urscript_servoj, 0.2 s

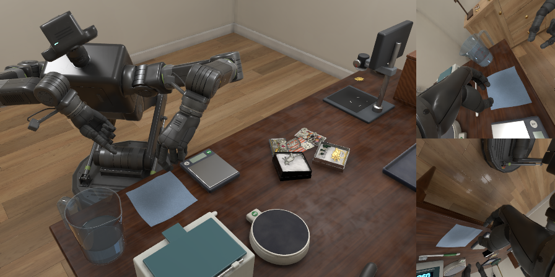R joints 136 0 -81 80 -65 68 39, 535 222 96, 40 80 -45, -64 -11 -76, 15, tips 15 26 124, 15 68 126, 6 44 74, -10 40 66, -22 39 60. L joints -4 112 53 83 121 -75 -22, 591 415 120, 0 -1 -100, -83 55 0, 27, tips 15 -26 124, 24 -68 125, 6 -68 125, -10 -40 66, -22 -39 60. Torso joints 23. Camera 1295 601 750, -78 -11 -61, -12 99 -1
servoj([2.3759, 0.0074, -1.4136, 1.3932, -1.1368, 1.1794, 0.6876]) # right
rq_move(215) # right
set_thumb([0.015, 0.026, 0.124]) # right
set_index([0.015, 0.068, 0.126]) # right
set_middle([0.006, 0.044, 0.074]) # right
set_ring([-0.010, 0.040, 0.066]) # right
set_little([-0.022, 0.039, 0.060]) # right
servoj([-0.0765, 1.9617, 0.9164, 1.4444, 2.1171, -1.3051, -0.3780]) # left
rq_move(183) # left
set_thumb([0.015, -0.026, 0.124]) # left
set_index([0.024, -0.068, 0.125]) # left
set_middle([0.006, -0.068, 0.125]) # left
set_ring([-0.010, -0.040, 0.066]) # left
set_little([-0.022, -0.039, 0.060]) # left
set_torso([0.023])

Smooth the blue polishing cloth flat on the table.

servoj([2.3528, -0.0129, -1.4289, 1.3388, -1.1050, 1.1022, 0.9288]) # right
rq_move(214) # right
set_thumb([0.014, 0.026, 0.124]) # right
set_index([0.016, 0.068, 0.126]) # right
set_little([-0.021, 0.039, 0.059]) # right
servoj([-0.1471, 2.0109, 0.9275, 1.3812, 2.1690, -1.2714, -0.4665]) # left
rq_move(184) # left
set_index([0.024, -0.067, 0.125]) # left
set_ring([-0.010, -0.040, 0.067]) # left
set_little([-0.021, -0.039, 0.060]) # left
